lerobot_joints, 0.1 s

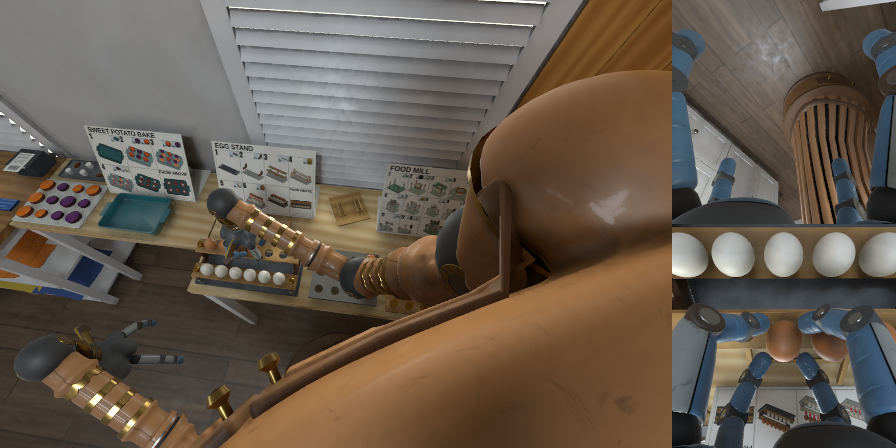R joints -2 16 -28 95 8 -109 28, 589 -10 133, 0 0 -100, 100 6 0, 50, tips 0 -35 179, 34 0 178, 0 35 178, -35 0 179. L joints -3 -6 27 119 3 -113 127, 435 418 131, 0 0 -100, 86 -50 0, 195, tips 0 110 179, 110 0 179, 0 -110 179, -110 0 179. Torso joints 562. Base. Camera 91 -36 990, 42 -28 -86, -56 -83 0
{"right_j1.pos": -2.0, "right_j2.pos": 16.0, "right_j3.pos": -27.7, "right_j4.pos": 95.2, "right_j5.pos": 7.7, "right_j6.pos": -109.0, "right_j7.pos": 27.8, "right_grip.pos": 26, "right_thumb_x.pos": 0.0, "right_thumb_y.pos": -34.7, "right_thumb_z.pos": 178.5, "right_index_x.pos": 34.5, "right_index_y.pos": -0.5, "right_index_z.pos": 178.3, "right_middle_x.pos": -0.3, "right_middle_y.pos": 35.1, "right_middle_z.pos": 178.3, "right_ring_x.pos": -34.9, "right_ring_y.pos": -0.2, "right_ring_z.pos": 178.6, "left_j1.pos": -2.6, "left_j2.pos": -6.3, "left_j3.pos": 27.1, "left_j4.pos": 118.7, "left_j5.pos": 3.3, "left_j6.pos": -113.1, "left_j7.pos": 126.8, "left_grip.pos": 100, "left_thumb_x.pos": 0.0, "left_thumb_y.pos": 109.8, "left_thumb_z.pos": 178.8, "left_index_x.pos": 109.8, "left_index_y.pos": 0.0, "left_index_z.pos": 178.8, "left_middle_x.pos": 0.0, "left_middle_y.pos": -109.8, "left_middle_z.pos": 178.8, "left_ring_x.pos": -109.8, "left_ring_y.pos": 0.0, "left_ring_z.pos": 178.8, "t1.pos": 562.0, "forward.pos": 0.0, "left.pos": 0.0, "turn_left.pos": 0.0}

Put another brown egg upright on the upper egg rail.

{"right_j1.pos": -1.3, "right_j2.pos": 14.7, "right_j3.pos": -27.5, "right_j4.pos": 101.2, "right_j5.pos": 6.9, "right_j6.pos": -112.1, "right_j7.pos": 27.4, "right_grip.pos": 26, "right_thumb_x.pos": 0.0, "right_thumb_y.pos": -34.0, "right_thumb_z.pos": 178.5, "right_index_x.pos": 34.5, "right_index_y.pos": -0.5, "right_index_z.pos": 178.2, "right_middle_x.pos": -0.3, "right_middle_y.pos": 34.8, "right_middle_z.pos": 178.2, "right_ring_x.pos": -34.3, "right_ring_y.pos": -0.1, "right_ring_z.pos": 178.6, "left_j1.pos": -2.6, "left_j2.pos": -6.4, "left_j3.pos": 27.1, "left_j4.pos": 118.8, "left_j5.pos": 3.3, "left_j6.pos": -113.1, "left_j7.pos": 126.8, "left_grip.pos": 100, "left_thumb_x.pos": 0.0, "left_thumb_y.pos": 109.8, "left_thumb_z.pos": 178.8, "left_index_x.pos": 109.9, "left_index_y.pos": 0.0, "left_index_z.pos": 178.8, "left_middle_x.pos": 0.0, "left_middle_y.pos": -109.8, "left_middle_z.pos": 178.8, "left_ring_x.pos": -109.8, "left_ring_y.pos": 0.0, "left_ring_z.pos": 178.8, "t1.pos": 562.0, "forward.pos": -0.1, "left.pos": 0.0, "turn_left.pos": 0.0}
